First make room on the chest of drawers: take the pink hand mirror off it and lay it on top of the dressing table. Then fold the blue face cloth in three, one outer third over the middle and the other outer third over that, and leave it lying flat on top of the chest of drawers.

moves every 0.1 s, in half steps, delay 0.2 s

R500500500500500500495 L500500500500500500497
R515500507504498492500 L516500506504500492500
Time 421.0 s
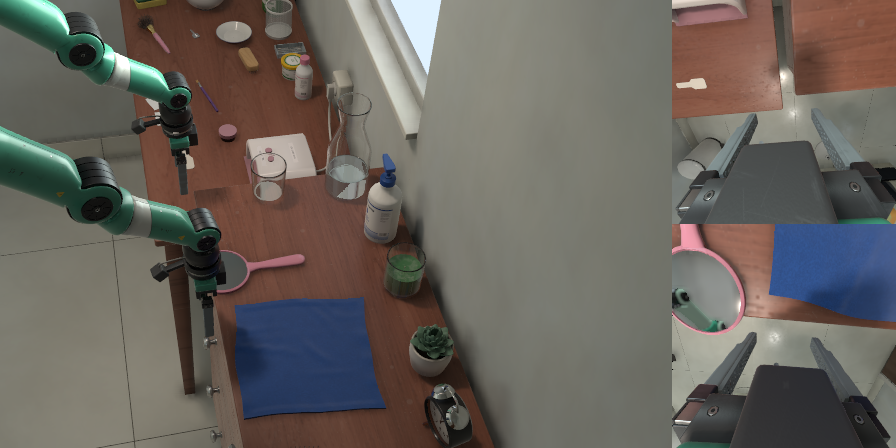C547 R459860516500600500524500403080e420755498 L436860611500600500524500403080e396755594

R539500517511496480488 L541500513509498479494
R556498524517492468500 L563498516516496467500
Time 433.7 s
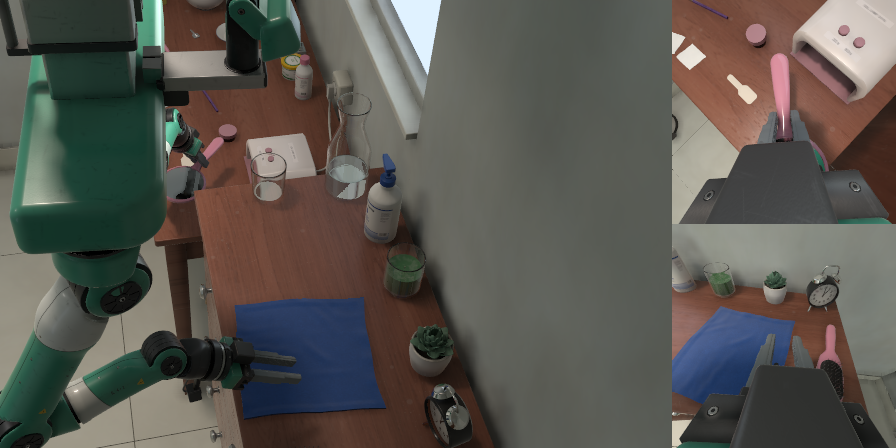C547 R504833468583550525529500404025e402802420 L441888653522587544589501455019e425810570

R500556500e499556498 L500554500e498556501
R500556500e500556500 L500554500e498556501
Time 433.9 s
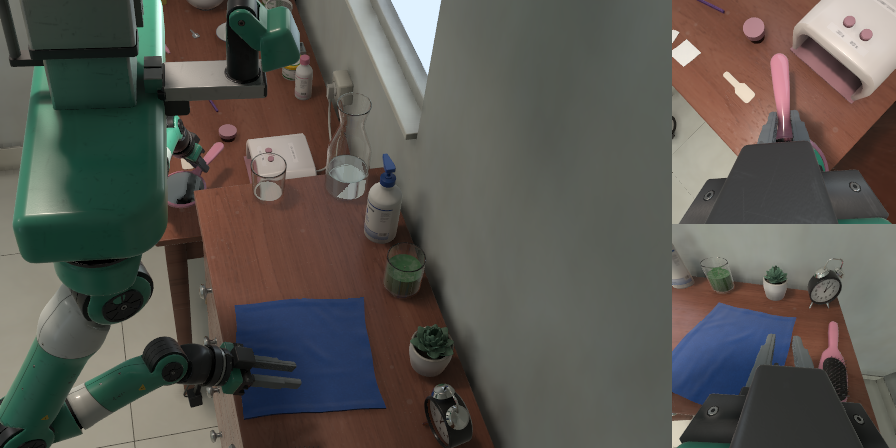C547 R504837468583550525529500404025e401807420 L441893653522587544589501455019e425814570

R500552500e500556500 L500550500e500556500
R500546500e500556500 L500544500e498556497
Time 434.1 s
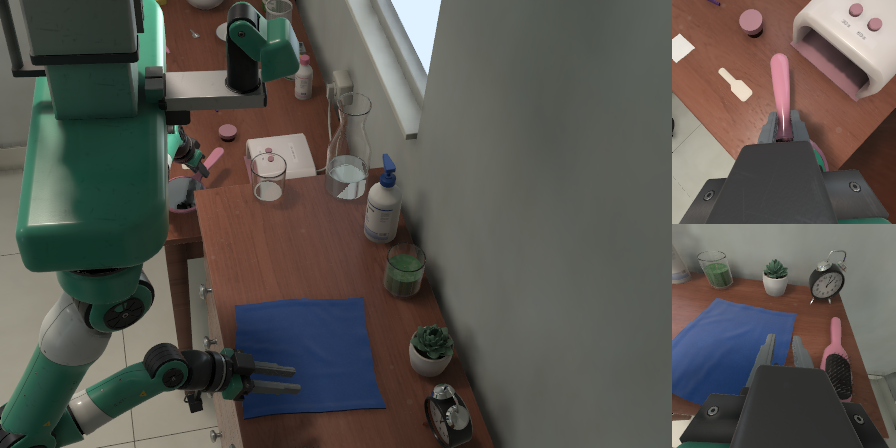C547 R504842468583550525529500404025e401811420 L441897653522587544589501455019e425819570

R500534500e500548500 L500534500e499550496
R500522500e500532500 L500522500e499534498
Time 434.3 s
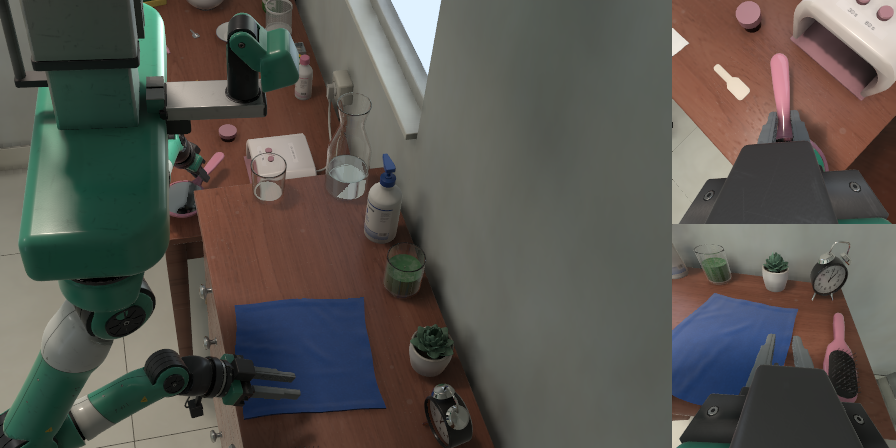C547 R504846468583550525529500404025e401815420 L441901653522587544589501455019e425823570

hold
hold
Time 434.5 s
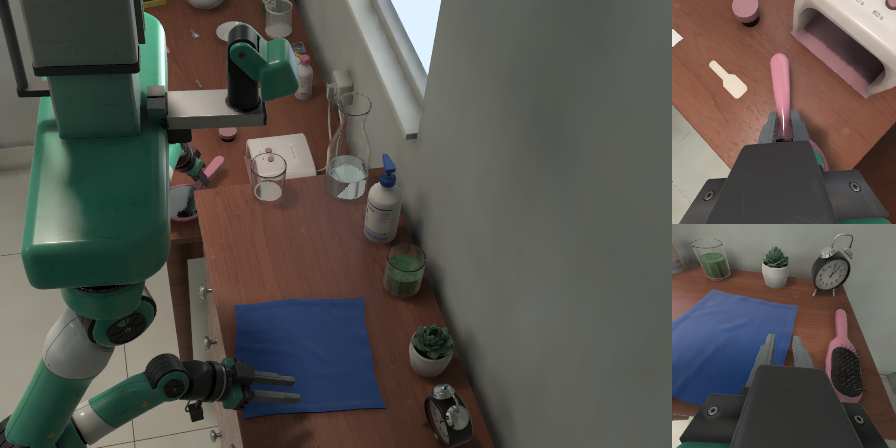C547 R504848468583550525529500404025e401819420 L441903653522587544589501455019e425827569

hold
hold
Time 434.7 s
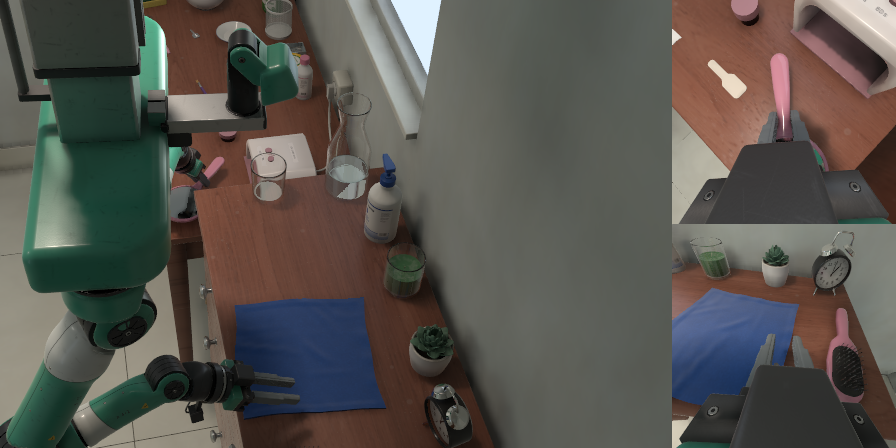C547 R504848468583550525529500404025e401819420 L441903653522587544589501455019e425827569

L500514500497500500500
L500528500496500501500
L500538500
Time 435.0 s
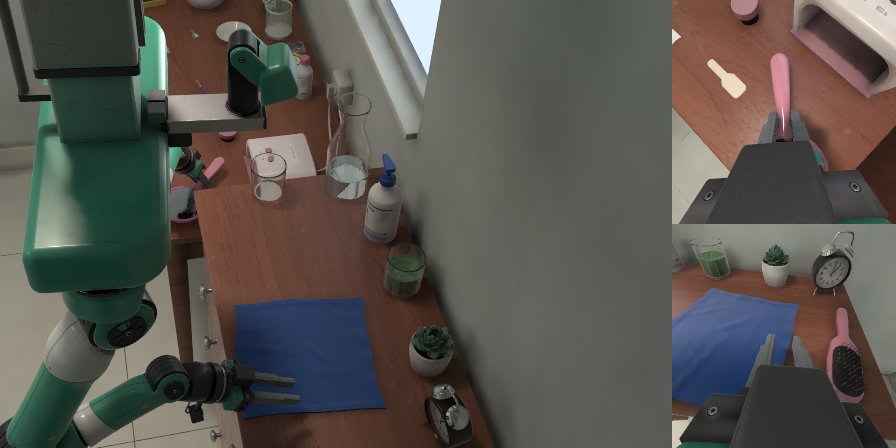C547 R504848468583550525529500404025e401819420 L441904653522587544589501455019e425827569

L498536501497500502500
L499534498
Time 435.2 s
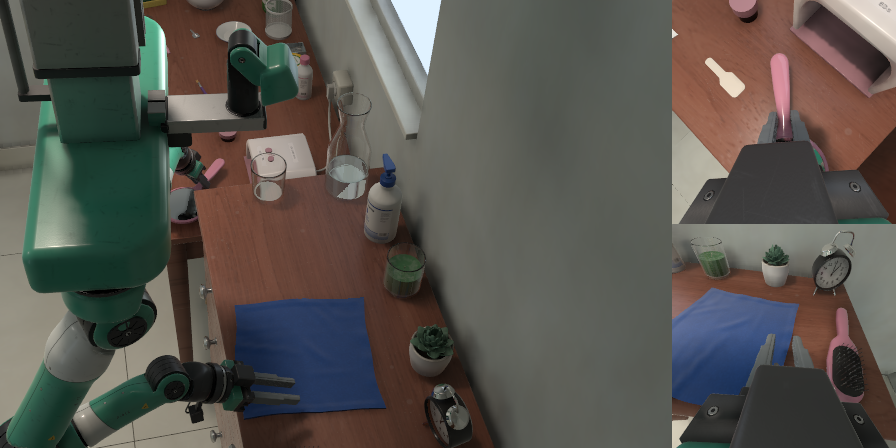C547 R504848468583550525529500404025e401819420 L441906653522588543589500455019e425826572

L500528500
L499520498
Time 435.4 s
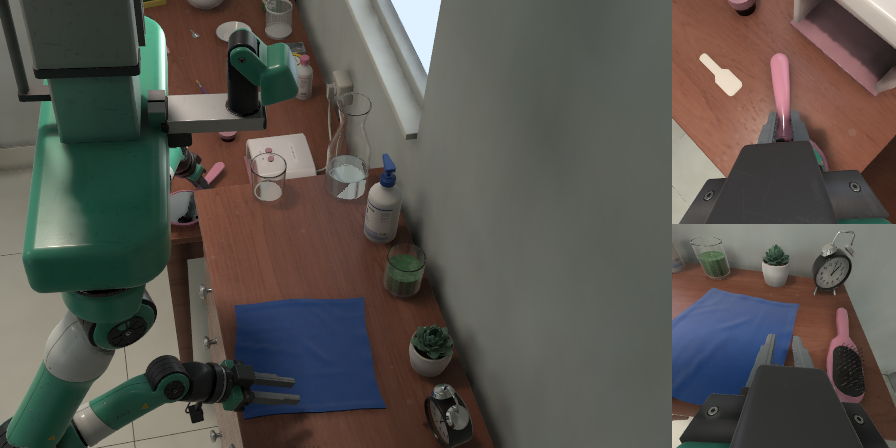C547 R504848468583550525529500404025e401819420 L441909653522588542589500455019e425825574

hold
R500500500
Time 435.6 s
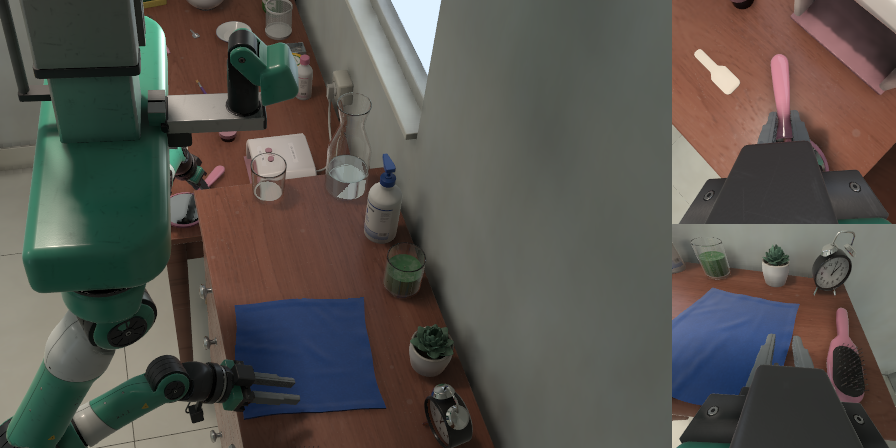C547 R504848468583550525529500404025e401819420 L441911653521588542589500454019e425824576

hold
hold
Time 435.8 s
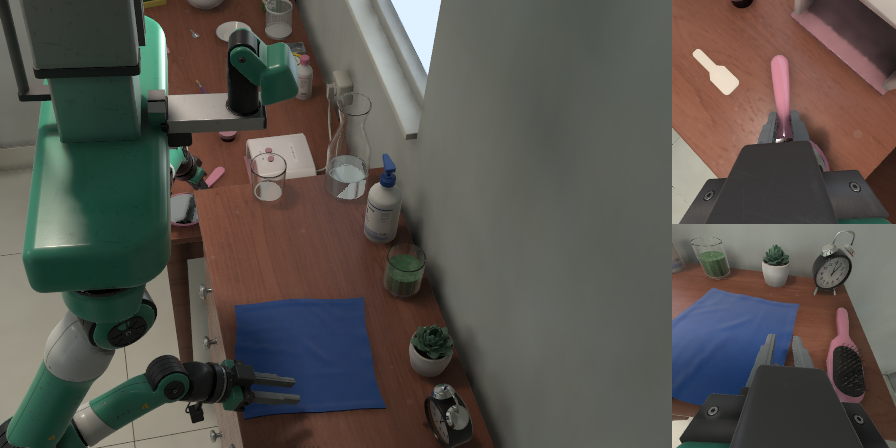C547 R505848468583550525529500404025e401819420 L441911653521588542589500455019e425825575

hold
L499504496
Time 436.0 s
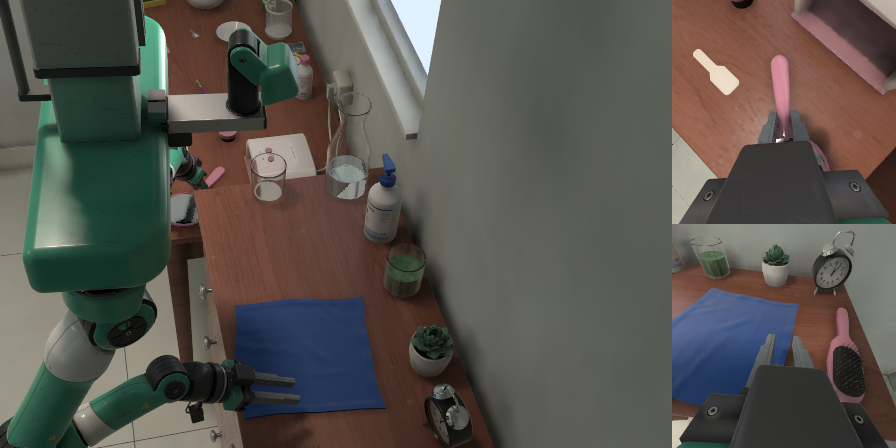C547 R505848468583550525529500404025e402819420 L441911653521588542589500455019e425825575

L499500496500500500523
hold
hold
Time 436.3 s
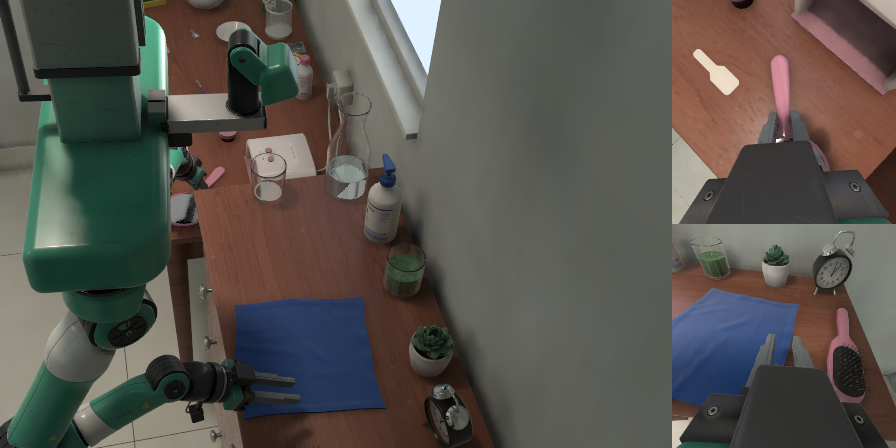C547 R505848468583550525529500404025e402819420 L441911653521588542589500455019e425825575

hold
hold
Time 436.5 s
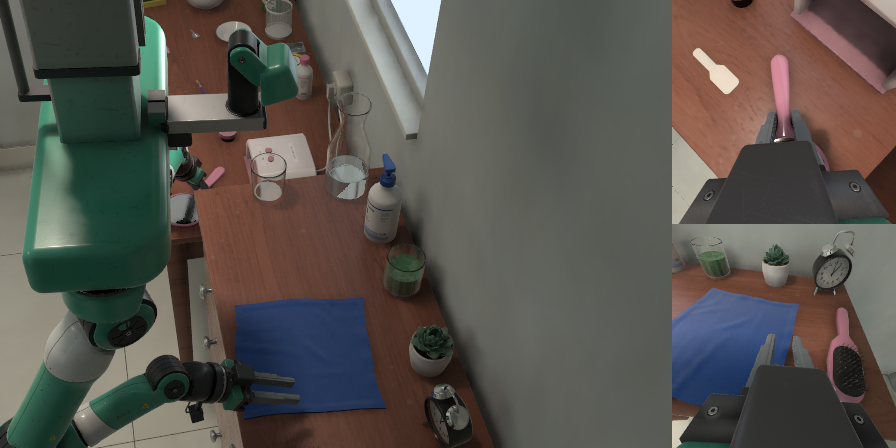C547 R504848468583550525529500404025e402819420 L441911653521588542589500455042e425825575

hold
L500498500
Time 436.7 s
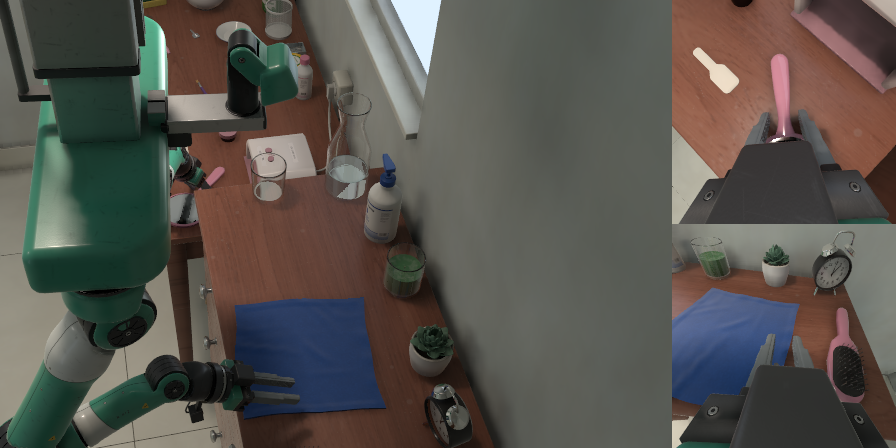C547 R504848468583550525529500404025e402819420 L441911653521588542589500455042e425825575

L500494500
L500490500
L500480500
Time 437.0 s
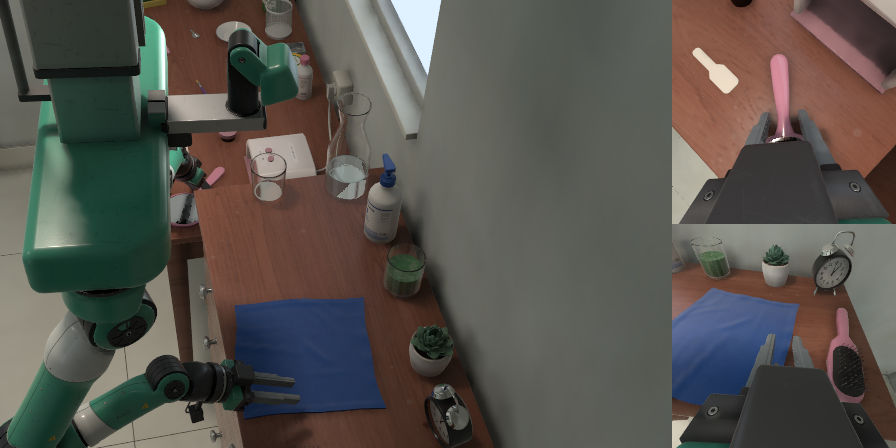C547 R504848468583550525529500404025e402819420 L441911653521588542589500455042e425825574

L500470500
L501464502
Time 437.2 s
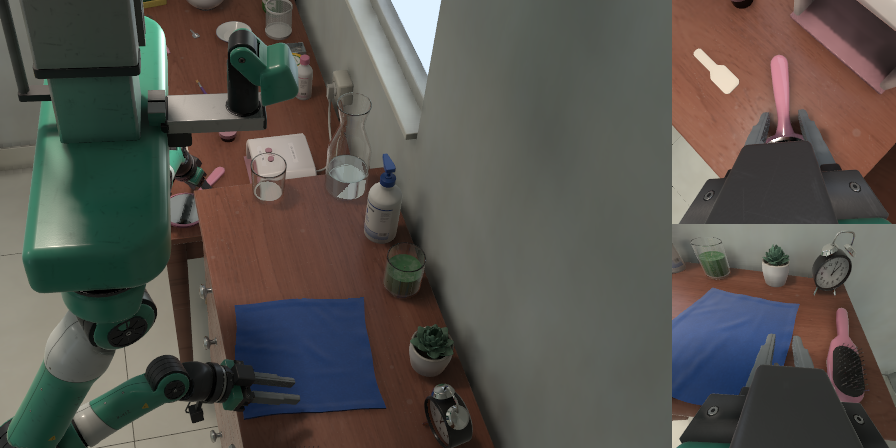C547 R504848468583550525529500404025e402819420 L441910653521588542589500455042e425825574

L500464500
L501474502
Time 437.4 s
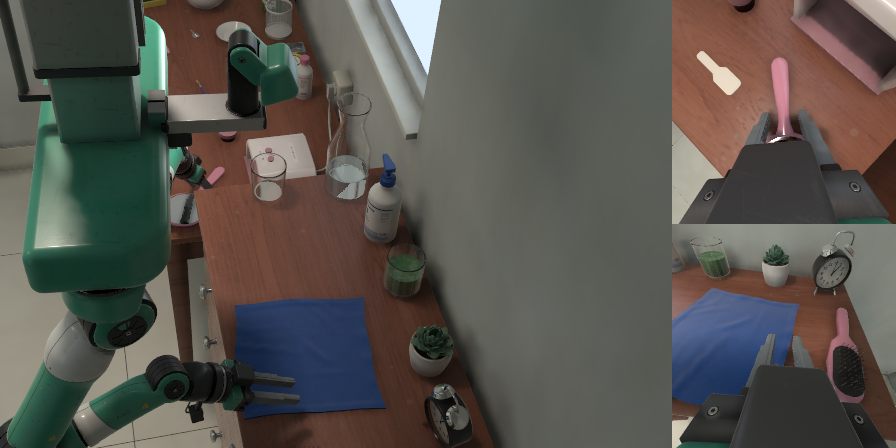C547 R504848468583550525529500404025e402819420 L441908653521588542589500455042e425826572

L500486500
hold
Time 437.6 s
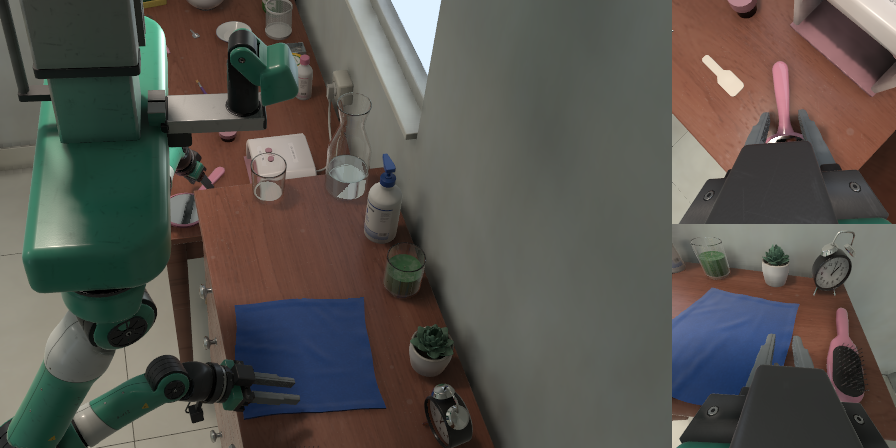C547 R504848468583550525529500404025e402819420 L441905653521588542589500455042e425827571

hold
hold
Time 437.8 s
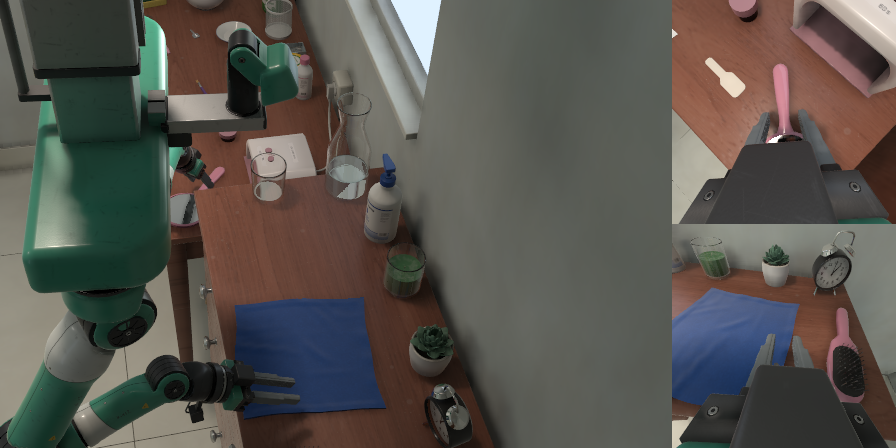C547 R504848468583550525529500404025e402819420 L441904653521588542589500455042e425827570

hold
R500494500 L500494500
R500486500e499484498 L500484500e500486500
R500472500e499470498 L500472500e500470500
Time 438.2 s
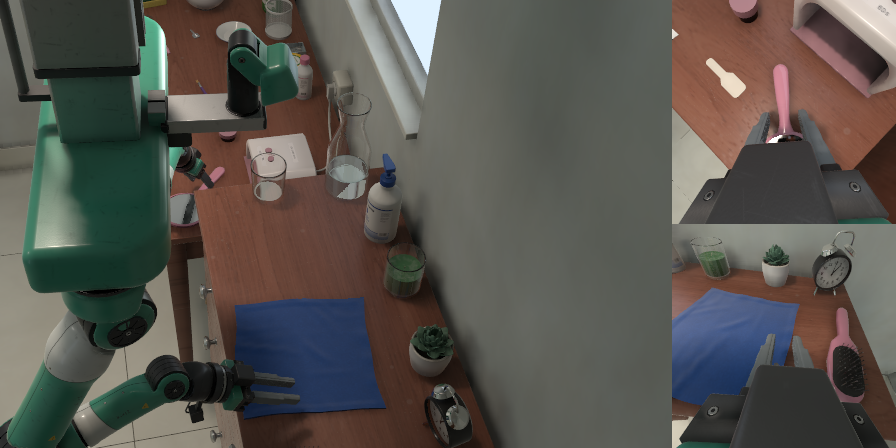C547 R504848468583550525529500404025e402819420 L441903653521588542589500455042e425827570

R500458500e499454498 L500458500e500454503
R500446500e500446500 L500444500e500446500
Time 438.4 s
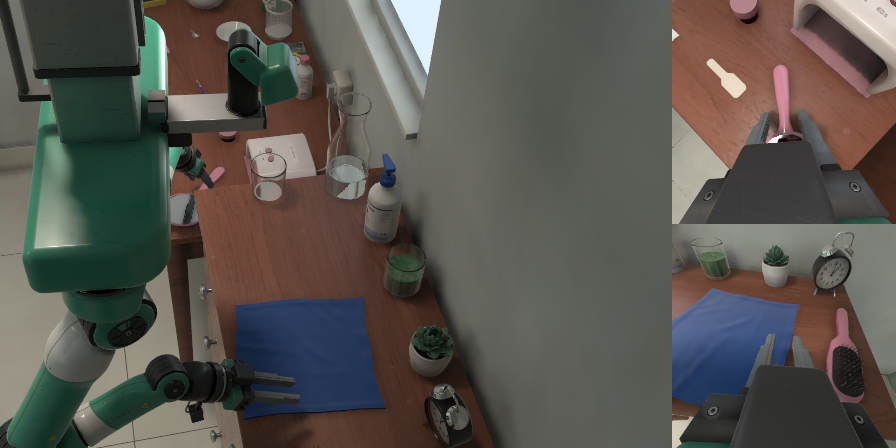C547 R504847468583550525529500404025e402818420 L441902653521588542589500455042e425825570

R500434500e500442500 L500432500e500444497
R500432500e500442500 L500432500e499442496
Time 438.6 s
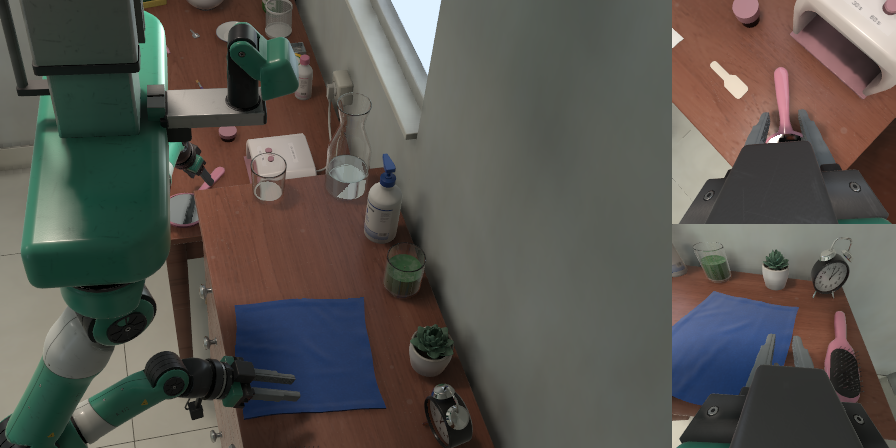C547 R504844468583550525529500404025e402814420 L441899653521588542589500455042e425821570

R500432500e500442500 L500432500e500442497
R500436500e500442500 L500438500e500442500
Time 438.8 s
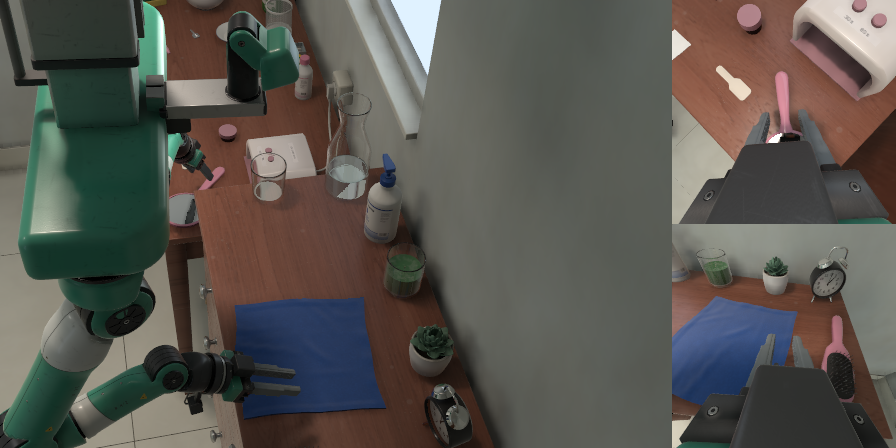C547 R504838468583550525529500404025e402809420 L441893653521588542589500455042e425817570

R500438500e500442500 L500440500e500442500
R500442500e500442500 L500444500e498442501
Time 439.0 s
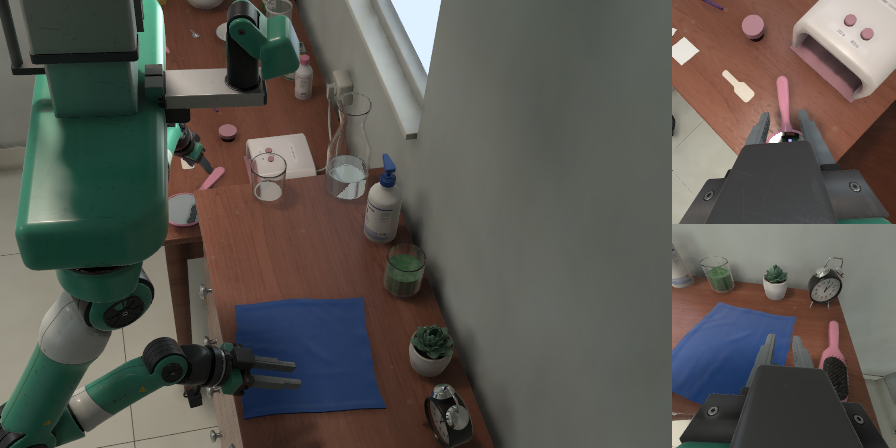C547 R504833468583550525529500404025e402804420 L441888653521588542589500455042e425812570

R500442500e500442500 L500442500e500442500
R500442500e500442500 L500442500e500442500
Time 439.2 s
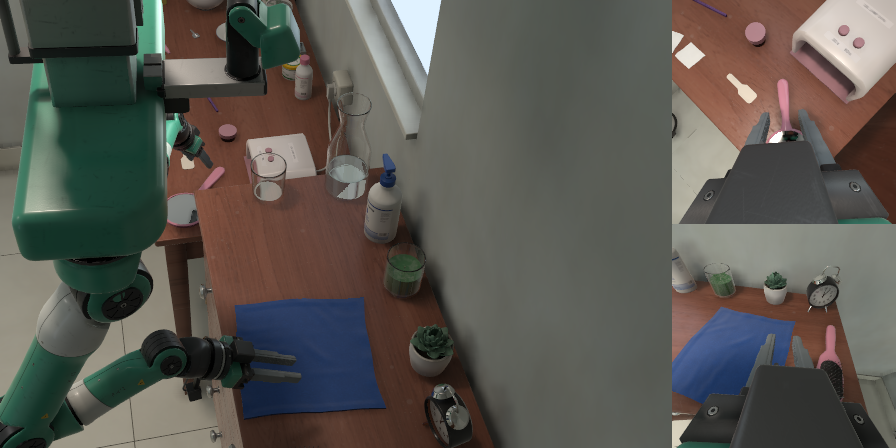C547 R504827468583550525529500404025e402800420 L441882653521588542589500455042e425808570

R500444500e500442500 L500444500e500442500
R500444500e500442500 L500444500e500442500
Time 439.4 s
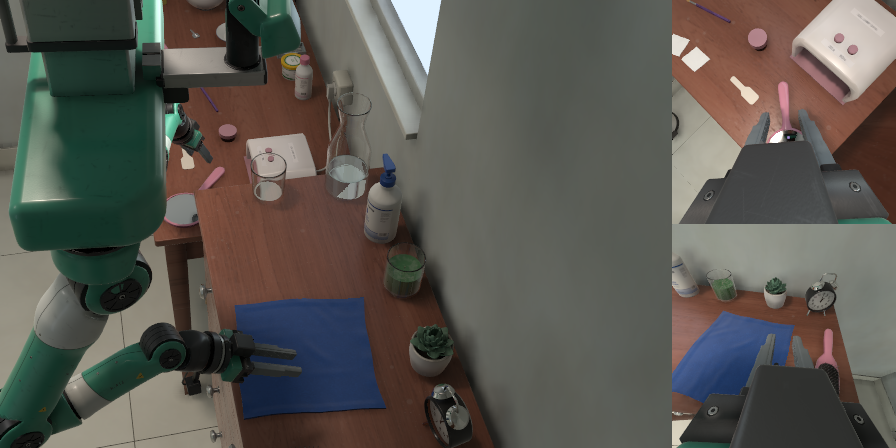C547 R504823468583550525529500404025e402795420 L441878653521588542589500455042e425803570

R500444500e498442501 L500444500e500442500
R500444500e498442501 L500442500e500442500
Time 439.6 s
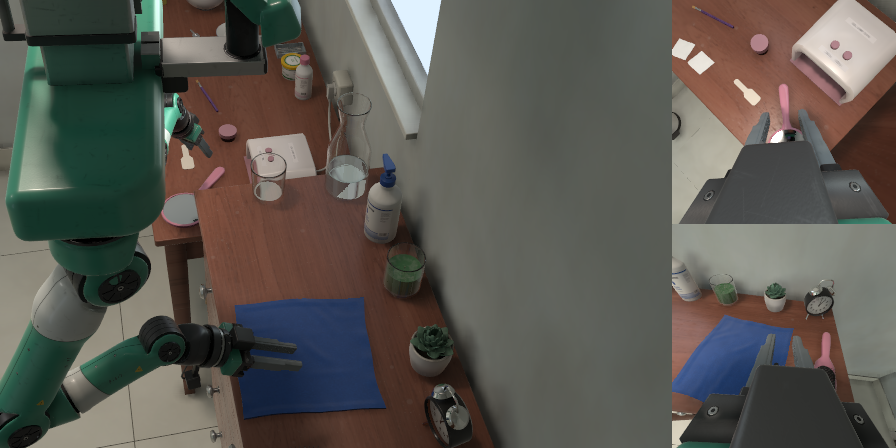C547 R504818468583550525529500404025e402791420 L441873653521588542589500455042e425799570

R500442500e500442500 L500442500e500442500
R500444500e500442500 L500444500e500442500
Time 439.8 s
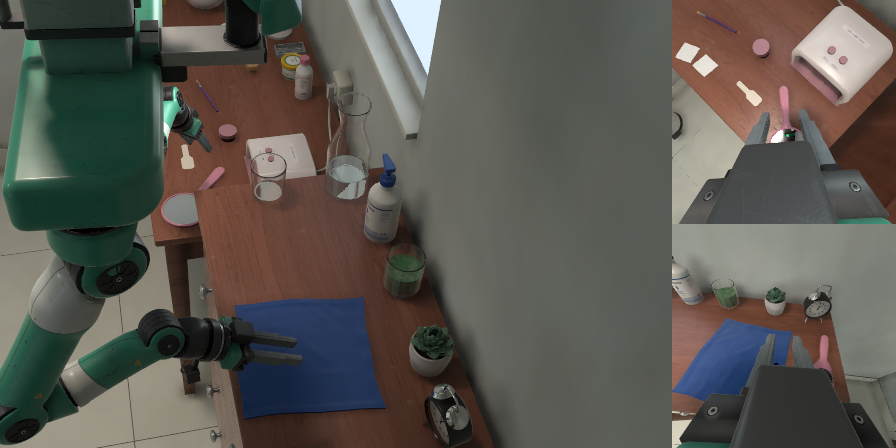C547 R504815468583550525529500404025e402786420 L441870653521588542589500455042e425794570

R500442500e500442500 L500442500e500442500
R500444500e500442500 L500444500e498442501
